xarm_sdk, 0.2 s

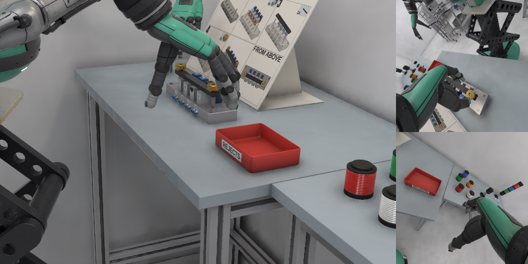R 410 -171 187, 0 0 -100, 99 17 0, 96, tips 15 -12 123, 21 106 124, 4 106 125, -13 107 122, -28 104 102. L 381 419 121, 0 0 -100, 18 98 0, 44, tips 15 -18 124, 24 -77 125, 7 -78 125, -10 -40 66, -22 -39 60. Camera 410 -1021 466, 1 93 -36, 100 -1 2
right.set_servo_cartesian([409.8, -170.6, 186.7, 179.9, -0.1, 99.8])
right.set_gripper_position(850)
right.move_thumb(14.9, -12.0, 123.1)
right.move_index(21.1, 105.6, 124.2)
right.move_middle(4.0, 106.3, 125.3)
right.move_ring(-12.5, 106.7, 121.6)
right.move_little(-28.2, 104.4, 102.2)
left.set_servo_cartesian([380.9, 418.7, 121.2, -179.8, 0.0, 169.8])
left.set_gripper_position(394)
left.move_thumb(15.3, -18.0, 124.1)
left.move_index(23.6, -77.4, 125.1)
left.move_middle(6.7, -77.6, 125.0)
left.move_ring(-10.1, -40.2, 66.0)
left.move_little(-21.7, -38.7, 59.6)

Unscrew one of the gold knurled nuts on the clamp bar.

right.set_servo_cartesian([409.8, -170.3, 186.8, 179.9, -0.1, 99.8])
left.set_servo_cartesian([383.6, 424.1, 104.7, -179.8, -0.1, 169.8])
left.set_gripper_position(346)
left.move_thumb(15.3, -24.5, 123.1)
left.move_index(23.6, -74.8, 125.1)
left.move_middle(6.3, -75.0, 124.5)
left.move_ring(-10.1, -40.3, 65.0)
left.move_little(-20.6, -38.8, 59.0)
